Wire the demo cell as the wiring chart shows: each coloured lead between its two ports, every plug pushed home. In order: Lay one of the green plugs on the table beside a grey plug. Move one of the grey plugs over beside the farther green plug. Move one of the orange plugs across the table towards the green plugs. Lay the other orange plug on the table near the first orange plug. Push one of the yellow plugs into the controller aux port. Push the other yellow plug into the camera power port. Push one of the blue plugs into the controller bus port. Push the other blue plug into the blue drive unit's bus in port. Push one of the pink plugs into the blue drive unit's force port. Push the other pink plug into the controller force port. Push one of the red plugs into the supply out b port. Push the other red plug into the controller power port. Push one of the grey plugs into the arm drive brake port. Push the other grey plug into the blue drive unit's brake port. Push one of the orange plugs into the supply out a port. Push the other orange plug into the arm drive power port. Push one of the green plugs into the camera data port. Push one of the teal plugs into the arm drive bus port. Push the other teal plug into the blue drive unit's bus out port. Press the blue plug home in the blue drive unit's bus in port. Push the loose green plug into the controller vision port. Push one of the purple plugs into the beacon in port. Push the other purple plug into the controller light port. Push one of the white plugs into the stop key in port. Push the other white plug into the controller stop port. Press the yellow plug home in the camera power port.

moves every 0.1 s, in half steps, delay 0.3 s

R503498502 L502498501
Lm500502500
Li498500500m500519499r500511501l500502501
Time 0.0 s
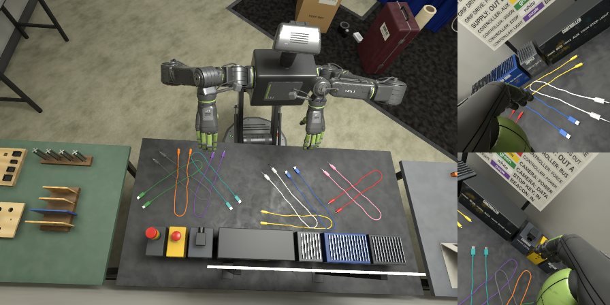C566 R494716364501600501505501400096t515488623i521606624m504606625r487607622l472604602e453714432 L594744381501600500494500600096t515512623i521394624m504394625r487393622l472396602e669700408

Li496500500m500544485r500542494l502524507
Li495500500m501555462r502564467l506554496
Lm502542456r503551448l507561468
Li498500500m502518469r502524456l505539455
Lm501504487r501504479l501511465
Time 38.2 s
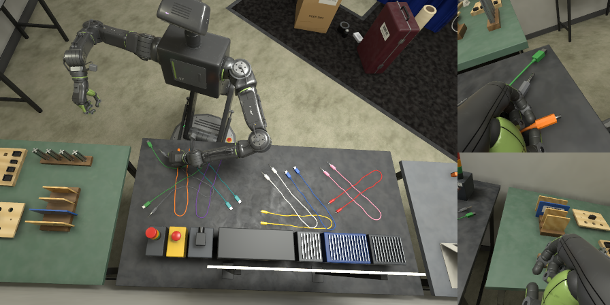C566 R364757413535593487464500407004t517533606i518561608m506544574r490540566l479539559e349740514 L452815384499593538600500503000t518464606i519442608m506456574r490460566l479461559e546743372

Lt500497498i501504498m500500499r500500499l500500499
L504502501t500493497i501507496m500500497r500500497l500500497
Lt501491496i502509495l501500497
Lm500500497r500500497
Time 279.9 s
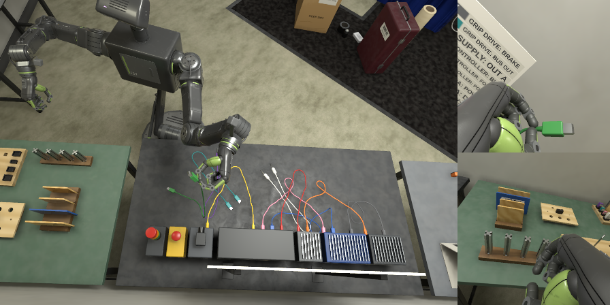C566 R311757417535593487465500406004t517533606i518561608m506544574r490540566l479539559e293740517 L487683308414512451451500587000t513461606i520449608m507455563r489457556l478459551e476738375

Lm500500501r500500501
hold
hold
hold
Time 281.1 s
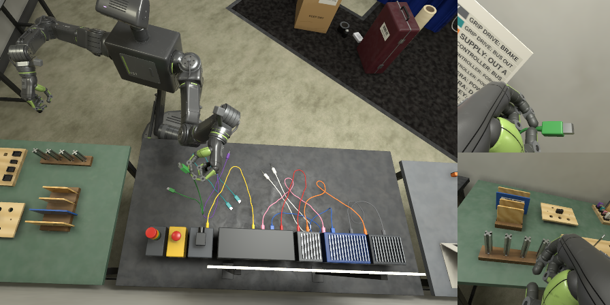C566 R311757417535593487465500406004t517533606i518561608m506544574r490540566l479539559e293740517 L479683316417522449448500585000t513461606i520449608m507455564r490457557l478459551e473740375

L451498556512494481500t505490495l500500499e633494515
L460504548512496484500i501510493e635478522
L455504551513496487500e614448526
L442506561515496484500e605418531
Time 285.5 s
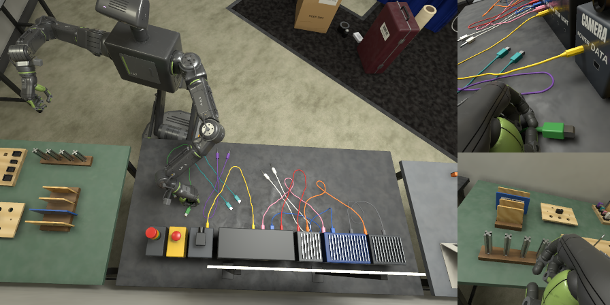C566 R310757417535593487465500406004t517533606i518561608m506544574r490540566l479539559e293741517 L472814318503593462400500492000t513461606i519450608m507455563r490457556l478459551e495738379

Lt505495498
Lt505497499i501501498m500500502r500501502l500500501
Lt504502499i499494499m499500504r500501504l500501503
Lt504506500i498490500m499501509r500501504l500501505
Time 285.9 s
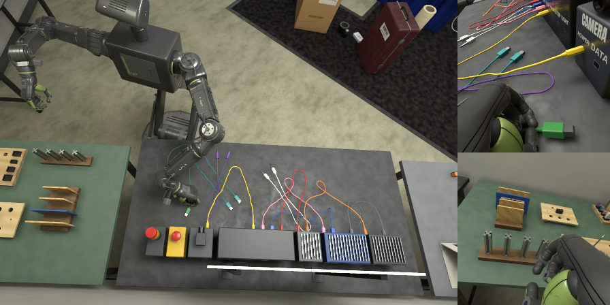C566 R310757417535593487465500406004t517533606i518561608m506544574r490540566l479539559e293741517 L472814318503593463400500492000t513461606i519450608m507455563r490457557l478459551e495738379

Lt504507500i498490500r500502507l500501504
Lt502505501m500501506
Lt501502500m500500502l500500502
Lm500500502
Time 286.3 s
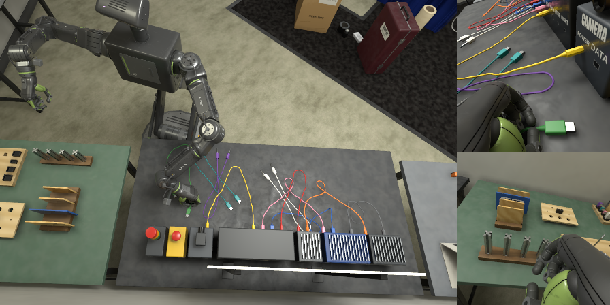C566 R310757417535593487465500406004t517533606i518561608m506544574r490540566l479539559e293741517 L472814318503593463400500492000t517464606i518443608m506456570r490458561l478460555e495738379

L502498501500502500500m500500501r500500501
L502496501500516500500l501500501e509488502
L503494500500530500500
L504494501498536499500
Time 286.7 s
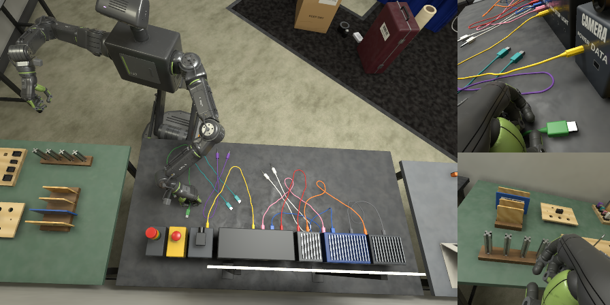C566 R310757417535593487465500406004t517533606i518561608m506544574r490540566l479539559e293741517 L472814318503593463400500492005t518467606i518438608m506457574r490460566l478460558e495738379

L505498504500536500500l500501501
L503494502500522500500
hold
L500498500
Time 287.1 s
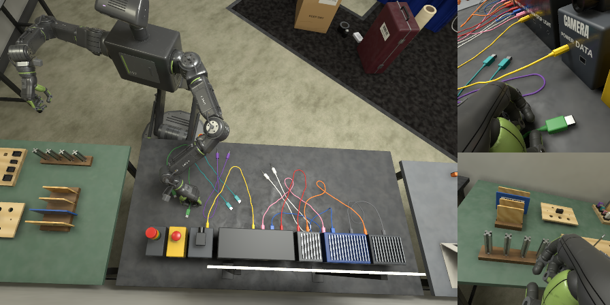C566 R310757417535593487465500406004t517533606i518561608m506544574r490540566l479539559e293740517 L472813318495593463401500513005t518467606i518438608m506457574r490460566l479460558e500735381

hold
L500498500
L496500492499502502500
L493504487
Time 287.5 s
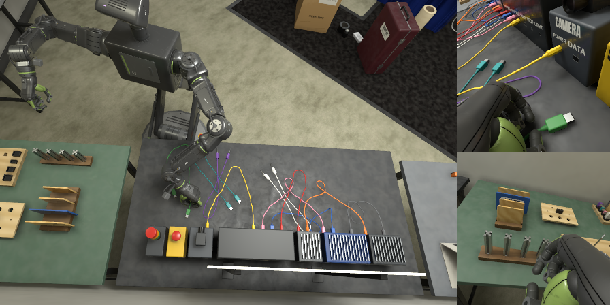C566 R310757417535593487465500406004t517533606i518561608m506544574r490540566l479539559e293740517 L472813318493593463402500520005t518467606i518438608m506457574r490460566l478461559e503734382

L493510489
L497514498
L502508501
hold
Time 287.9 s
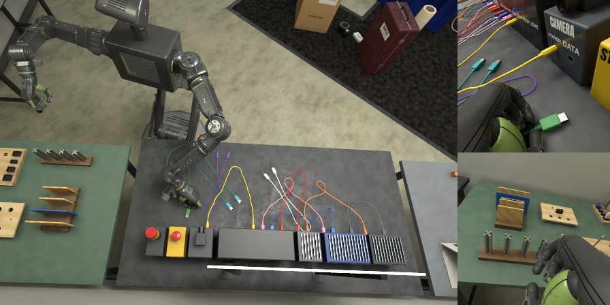C566 R311757417535593487465500406004t517533606i518561608m506544574r490540566l479539559e293740517 L470814316492593463402500521005t518467606i518438608m506457574r490460566l478461559e501735381

Li500500501
hold
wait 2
Lt499496500i500505500
hold
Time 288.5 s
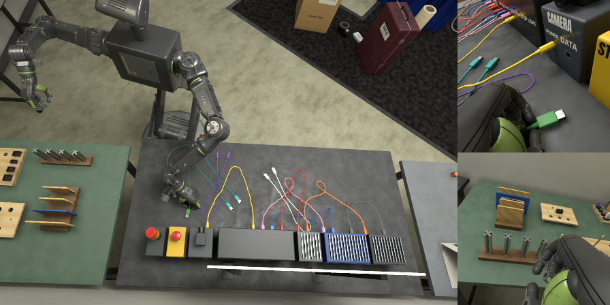C566 R310757417535593487465500406004t517533606i518561608m506544574r490540566l479539559e293740517 L470815316492593463402500521005t518467606i518439608m506457574r490460566l478461559e500736381

hold
Lt500498500i500505500
hold
L502500501t500503500i500502500
Lt501499499i501503498m500500499r500500499
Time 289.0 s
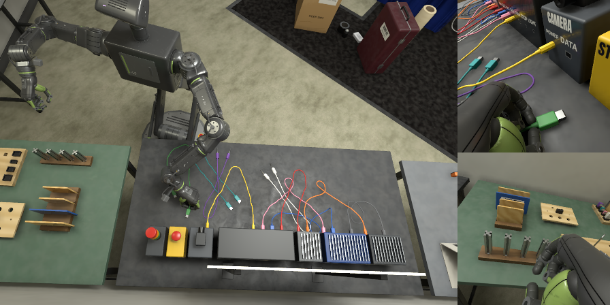C566 R310757417535593487465500406004t517533606i518561608m506544574r490540566l479539559e293740517 L470815316492593463402500521000t517464606i519443608m506457574r490460566l478461559e500736381

Lt501494497i501507496m500500497r500500497l501500498
Lt501490496i502509495
Lt500493497i501507497m500500497r500500497l501499497
L502496501t500496498i500504498m500500497r500500497
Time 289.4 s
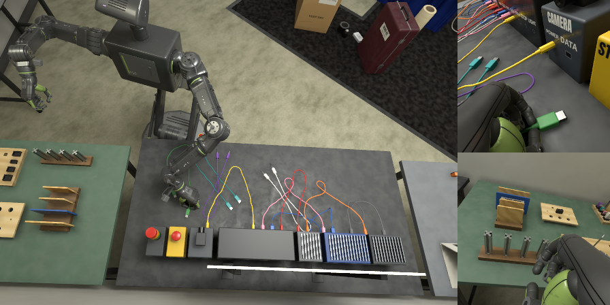C566 R310757417535593487465500406004t517533606i518561608m506544574r490540566l479539559e293740517 L470815316492593463402500521000t518464606i519446607m506457574r490460566l478461559e500736381

L502490501t500497499i500503499m500500497r500500497l501500498
L502478501m500500497r500500497l500500498
L502462501i501504498m500500497r500500497l500500498
L504446501500496500500m500500497l500500498e506470499
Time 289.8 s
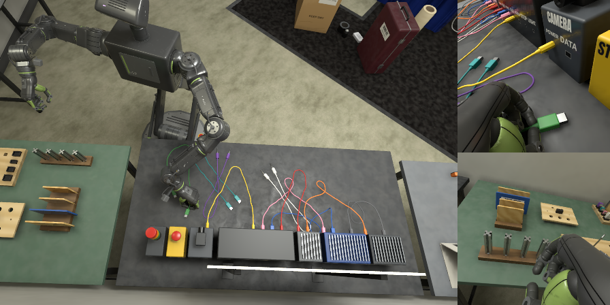C566 R310757417535593487465500406004t517533606i518561608m506544574r490540566l479539559e293740517 L470815316492593463402500521000t517463606i519447607m506457570r490460562l479460556e500736381

Re498506499 L507432501500488500500
L517424501500480500500t501496498m500499498r500499498l500499498
Re498504499 L534422499500476500500t501495498m500499498e512466504
L547446488500474500500t501494497i501506497
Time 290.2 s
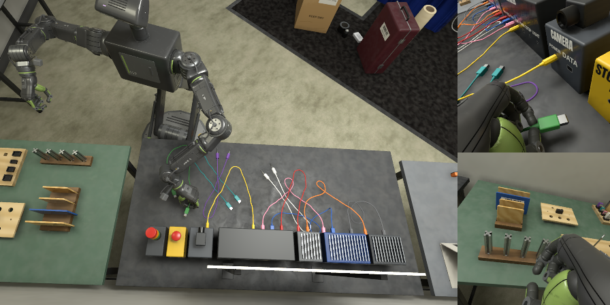C566 R311757417535593487465500406004t517533606i518561608m506544574r490540566l479539559e293740518 L470806316493593463402500518000t517463606i519447608m506457566r490460559l479460553e502732381

L555496475502474501500t501495498i501505498m500499498r500499499l500499499
L544534466502480501500t500496498i500504498
L523546464500490500500i500504498r499498499
L505534474t501494498i501505497
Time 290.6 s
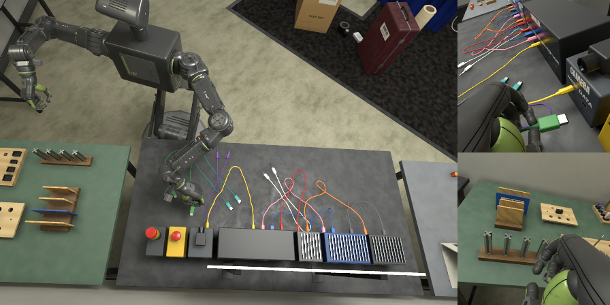C566 R310757417535593487465500406004t517533606i518561608m506544574r490540566l479539559e293740517 L478794314500593462400500500000t518463606i519447608m506456564r490459557l478459552e504726382

L501514488t501493497i501506497
Lt501494497i501505497
Lt500496498i500504498
Lm500500501
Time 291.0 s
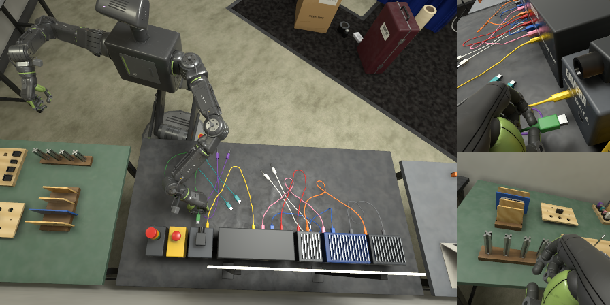C566 R310757417535593487465500406004t517533606i518561608m506544574r490540566l479539559e293740517 L483802307502593463400500493000t517463606i519447608m506455563r490457556l478458551e499731380

hold
hold
L499498502
L499498502
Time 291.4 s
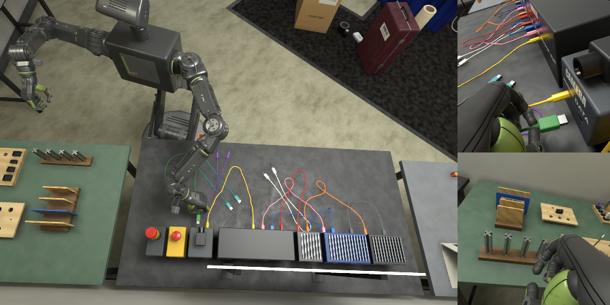C566 R311757417535593487465500406004t517533606i518561608m506544574r490540566l479539559e293740517 L483802307502593463400500493000t517463606i519447608m506455563r490457556l478458551e499732380

hold
hold
L501508493488498499500
L499518484478496496500
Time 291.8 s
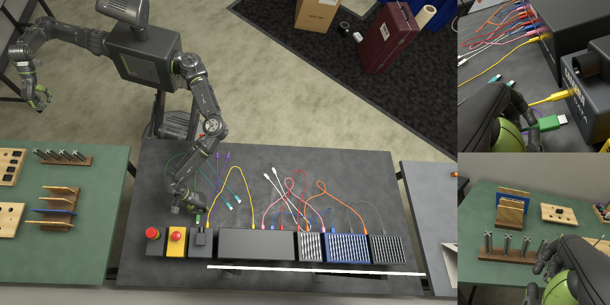C566 R310757417535593487465500406004t517533606i518561608m506544574r490540566l479539559e293740517 L483802307502593463400500494000t517463606i519447608m506455563r490457556l478458551e499732380

L501514483484498495500
L501502483
L501496483
L499498484
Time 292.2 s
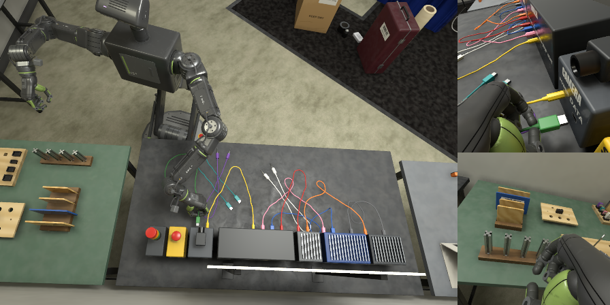C566 R311757417535593487465500406004t517533606i518561608m506544574r490540566l479539559e293740517 L482804304505589454400501492000t517463606i519447608m506455563r490457556l478458551e497733380

L502498491
L501498496t501495498i501505497
Lt501494497i501506496
Lt502493497i502507496
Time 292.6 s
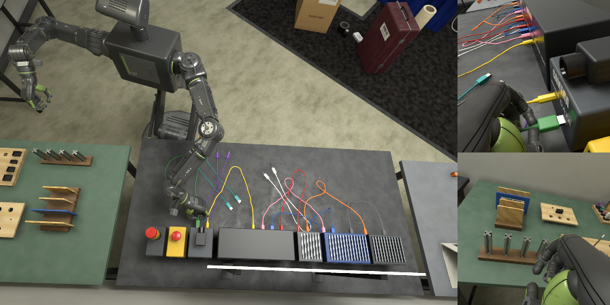C566 R310757417535593487465500406004t517533606i518561608m506544574r490540566l479539559e293740517 L482804301505588453400502492000t517463606i519447608m506455563r490457556l478458551e494735379

Lt502492497i502508496
Lt502491496i502509495m500500499
L499496492499494502500t501492496
L495496484499490502500
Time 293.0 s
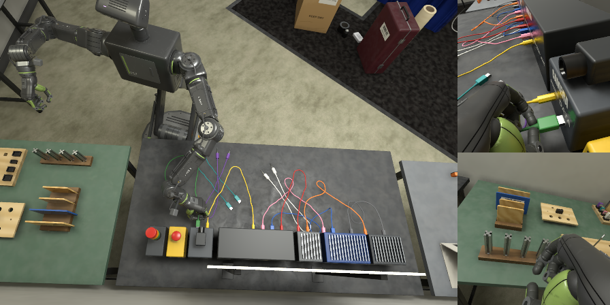C566 R311757417535593487465500406004t517533606i518561608m506544574r490540566l479539559e293740517 L482804301505588453400502492000t517463606i520447608m506455563r490457556l478458551e494735379

L489492479499492502500t500493496i496507495e461502488
L487492477i496507496e471494492
Le482498494
Lt503494498
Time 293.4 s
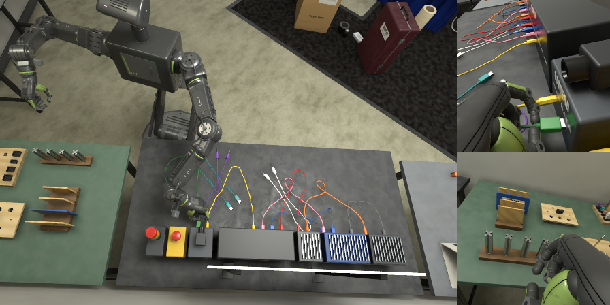C566 R311757417535593487466500406004t517533606i518561608m506544574r490540566l479539559e293740517 L484805300508588454401502486000t518462606i524447608m506455562r490457556l478458551e492736378

hold
hold
L500496497i501507496
L499498504t502497498i501504497m500500502r500500502l500501501
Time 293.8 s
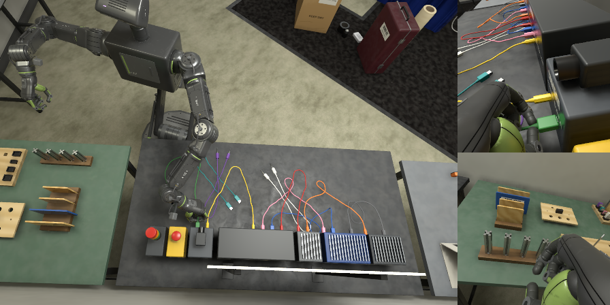C566 R310757417535593487465500406004t517533606i518561608m506544574r490540566l479539559e293740517 L482804298508588454401501485000t516462606i519446608m506455562r490457556l478458551e488736377

L498498506t502502500i500498499m500501507r501503504l501503503
L499496507t501505501i499493500m500503508r500502508l501502507
L499484514t501506501i499493500m500501508
L503470522500498500500m500500505r500500505l500500504
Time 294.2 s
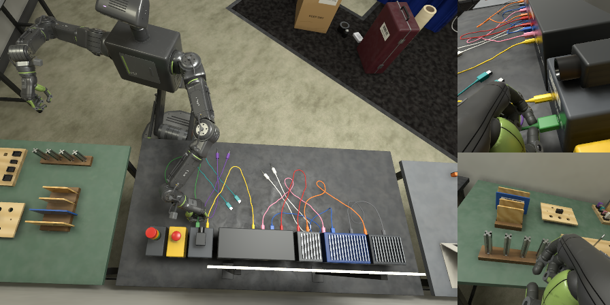C566 R310757417535593487465500406004t517533606i518561608m506544574r490540566l479539559e293740517 L482805299508588453401501486000t516462606i519446608m506455563r490458557l478459552e489735377

L513456533501494498500t500501500m500499503l500500502
L522450543503488500500m500500502
L543452556506480502500i500501500r500500501
L562462566506472502500e558474523
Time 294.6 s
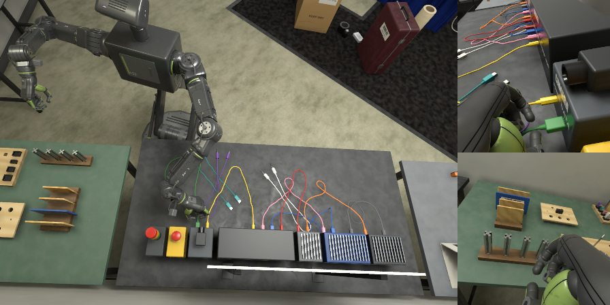C566 R310757417535593487465500406004t517533606i518561608m506544574r490540566l479539559e293740517 L482800302508588453401501485005t518468607i518438608m506457573r490460565l479461558e492733378

L581478568505466504500e562484528
L593494570506464505500e564496532
L597510568508464503500e560502534
L593524562508464503500
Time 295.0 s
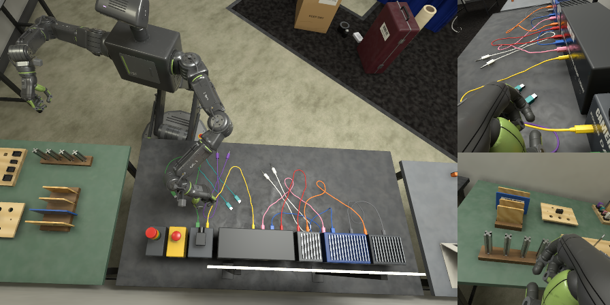C566 R310757417535593487465500406004t517533606i518561608m506544574r490540566l479539559e293740517 L490792313514589457404501472004t517467606i518439608m507457574r490460566l479461559e503728382

L576542552506468505500e539532531
L558556540505472504500e528560526
L534562524503482502500e511564516
L517558514e501552508
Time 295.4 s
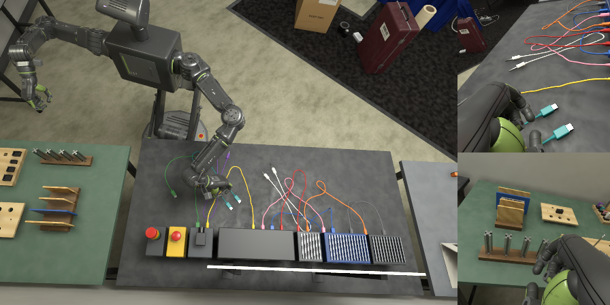C566 R311757417535593487465500406004t517533606i518561608m506544574r490540566l479539559e293740517 L512795329522592467417500445004t517467606i518439608m507457574r490460566l479461559e516728389

L505534504e498530503
hold
L499498502
hold
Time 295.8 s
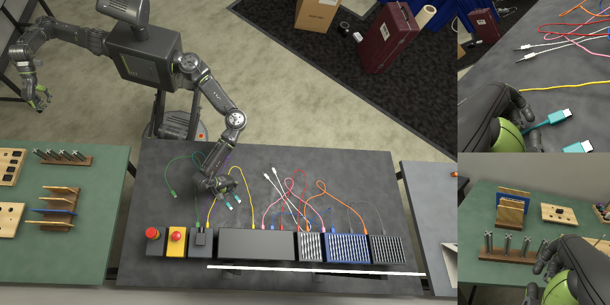C566 R311757417535593487465500406004t517533606i518561608m506544574r490540566l479539559e293740517 L519807333524593471423500436004t517467606i518439608m507457574r490460566l479461559e520740393

hold
hold
L514504498
L529512495
L529522495
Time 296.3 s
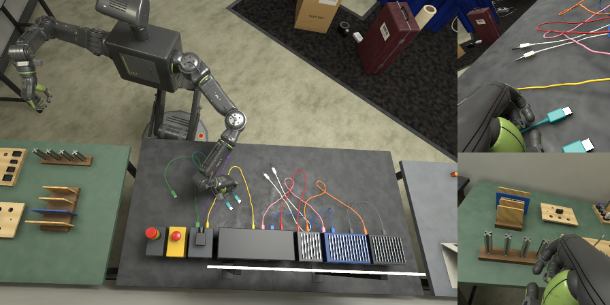C566 R311757417535593487465500406004t517533606i518561608m506544574r490540566l479539559e293740517 L519808333524593471423500437004t517467606i518439608m507457574r490460566l479461559e520741394

L520526498500502500500
L508524499
L503520502
L499510502500500500500
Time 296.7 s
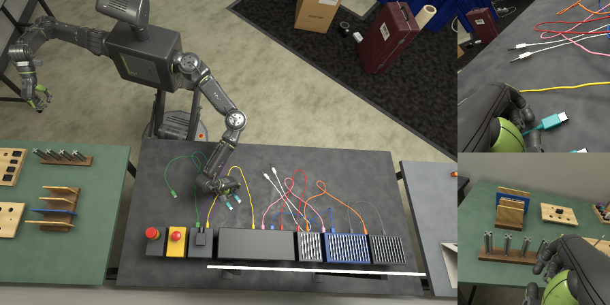C566 R311757417535593487465500406004t517533606i518561608m506544574r490540566l479539559e293740517 L523811332524593471423500437004t517467606i518439608m507457574r490460566l479461559e520742394

L499502502
hold
Lt500501500
Lt500496500i501505500
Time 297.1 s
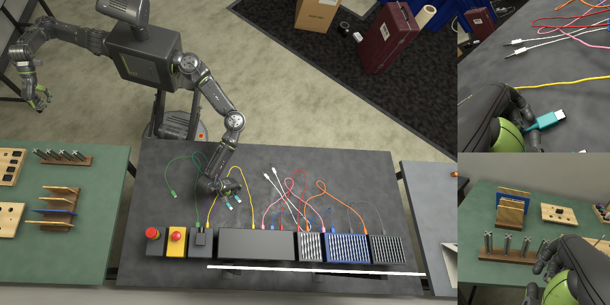C566 R311757417535593487465500406004t517533606i518561608m506544574r490540566l479539559e293740517 L524815332524593471422500437004t517467606i518439608m507457574r490460566l479461559e519744394

hold
hold
Li500505500
L502500501t500499500
Lt500503500i499500500
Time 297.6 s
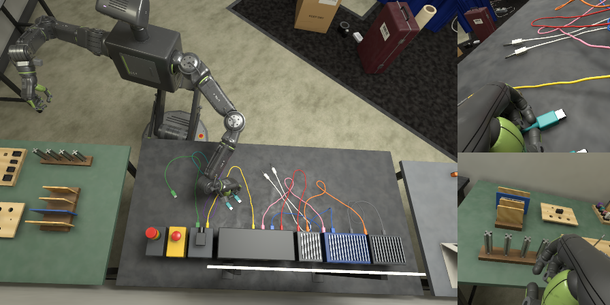C566 R311757417535593487465500406004t517533606i518561608m506544574r490540566l479539559e293740517 L524815332524593471422500437000t518464606i519443608m507457574r490460566l479461559e519744394

Lt500497498i501504498m500499499r500500499
Lt500493496i501507496m500500497r500500497l501500497
Lt501490495i502509495
L502492501t500493497i501507497m500500497r500500497
L502484501t500496498i500504498m500500497r500500497l501500498
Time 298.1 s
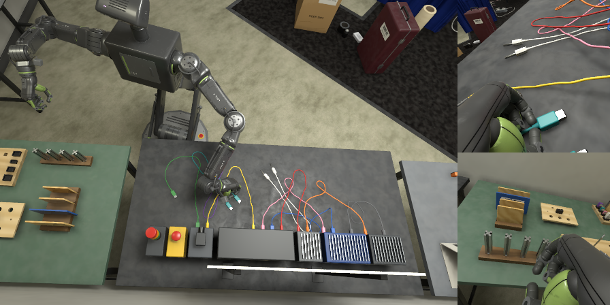C566 R311757417535593487465500406004t517533606i518561608m506544574r490540566l479539559e293740517 L524815332524593471422500437000t518464606i519445607m507457574r490460566l479461559e519744394

L499468502t500497499i500503499m500500497l500500498
L498454503500502500500m500500497r500500497l500500498
L498448506500514500500i501504498m500500497r500500497l500500498
L494448511500528500500t501496498m500500497l500499498
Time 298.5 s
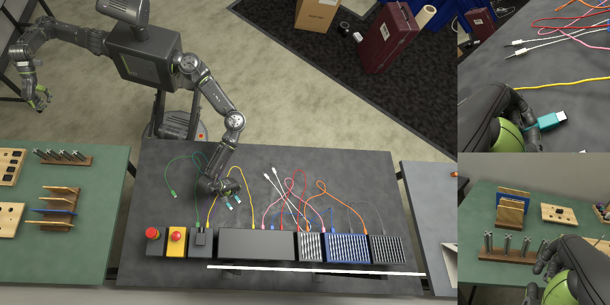C566 R311757417535593487465500406004t517533606i518561608m506544574r490540566l479539559e293740517 L524814332524593471422500437000t518463606i519447607m507457570r490460562l479461556e519743394

L483444522500542500500
L473442535500552500500m500499498r500499499l500499499
L462450546498558499500t500495498r500499499l500499499
L453464554498558499500t501494497i501505497m500499498
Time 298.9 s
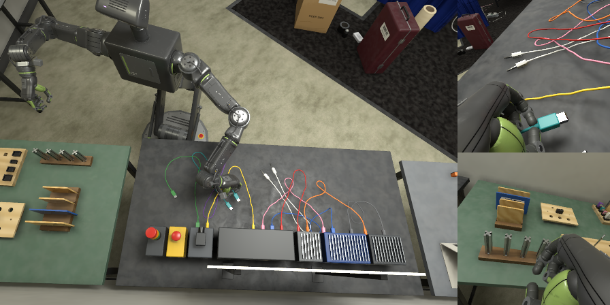C566 R311757417535593487465500406004t517533606i518561608m506544574r490540566l479539559e293740517 L523804333520593469416500446000t518463606i519447608m507457566r490460559l479460553e524739397

L449478556500556500500t501493497i501506497r499499498l500499499
L449488552500554500500t501492496i501507496
L460496542500544500500i501508496r500499499
L470498532502532501500i501507496r500498499
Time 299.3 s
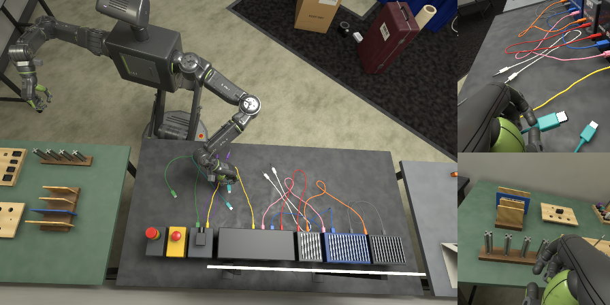C566 R311757417535593487465500406004t517533606i518561608m506544574r490540566l479539559e293740517 L516794340508593463402500479000t518463606i519447608m507456564r490459558l478459552e535733409

L484500518502518501500t501493497i501506497
L495500506t500496498i500504498
hold
Li501504498
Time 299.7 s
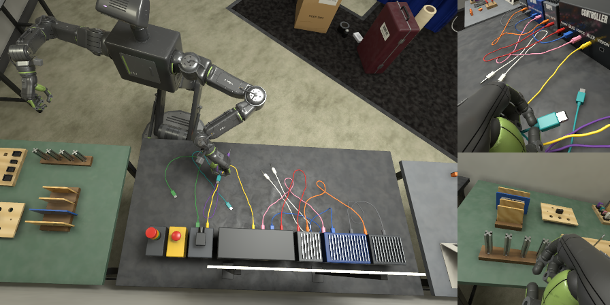C566 R311757417535593487465500406004t517533606i518561608m506544574r490540566l479539559e293740517 L505792351494593463401501517000t518463606i519447608m507455563r490458556l478458551e541731418

hold
B500504501
B501510503
B502518506
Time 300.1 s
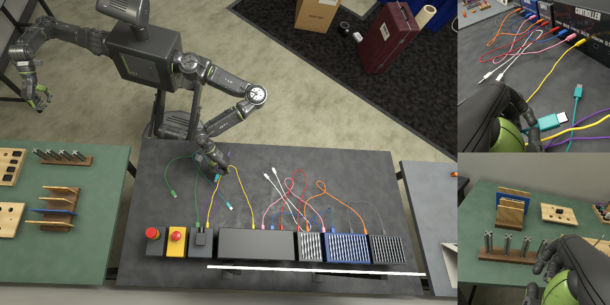C566 R311757417535593487465500406004t517533606i518561608m506544574r490540566l479539559e293740517 L504792352493593463402500520000t517463606i519447608m507455563r490457556l478458551e541731419

B503525508
B503533510
B504539512
L503500500 B504544513
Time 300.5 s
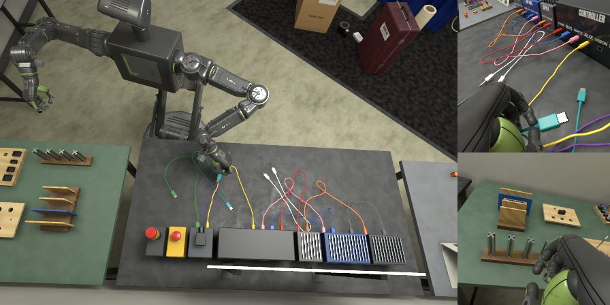C566 R314757415536593487466500406004t517533606i518561608m506544574r490540566l479539559e297740514 L508792352493593463402501519000t517463606i519447608m507455563r490457556l478458551e545731419

B505550515
B505555517
B505559518
B505562519
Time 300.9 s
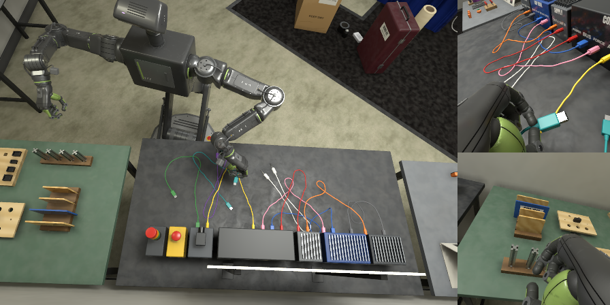C566 R330757406536593489469500405004t517533606i518561608m506544574r490540566l479539559e311740504 L525792349494593463401500516000t517463606i519447608m507455563r490457556l478458551e562731417

B506564520
B506566520
B506566520
B506567521
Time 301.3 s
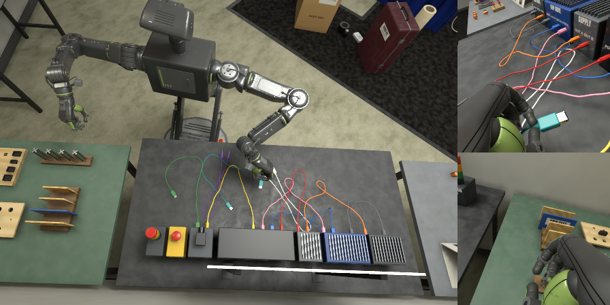C566 R360757391536593491475500403004t517533606i518561608m506544574r490540566l479539559e333740489 L559792345496593463401500510000t517463606i519447608m507455563r490457556l478458551e589731416

B505566521
B505564519
B505561518
B505558518
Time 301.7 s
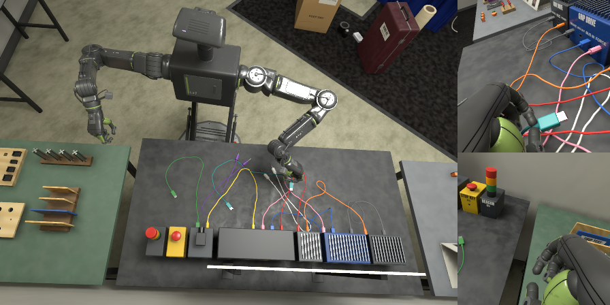C566 R393757377537593493481500402004t517533606i518561608m506544574r490540566l479539559e360740474 L594792344499593463400500504000t517463606i519447608m507455563r490457556l478458551e620731416

B505554517
B505548515
B504543513
B504537511
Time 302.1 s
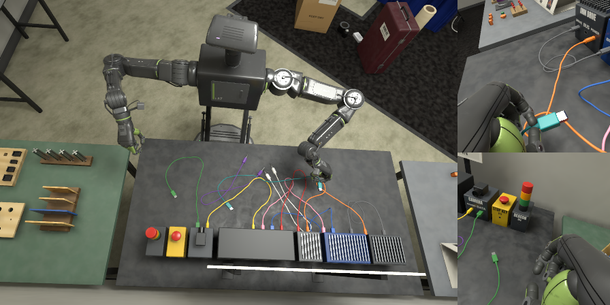C566 R424757367537593495486500401004t517533606i518561608m506544574r490540566l479539559e385740461 L627792345501593463400500498000t517463606i519447608m507455563r490457556l478458551e648731418

B503531509
B502524508
B501516506
B501509503
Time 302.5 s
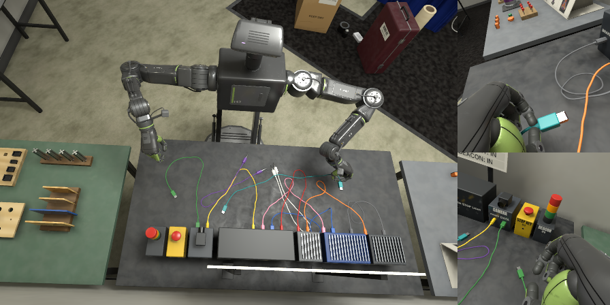C566 R447757360537593497490500400004t517533606i518561608m506544574r490540566l479539559e404740452 L650792346502593463400500494000t517463606i519447608m507455563r490457556l478458551e668731420

hold
hold
hold
hold
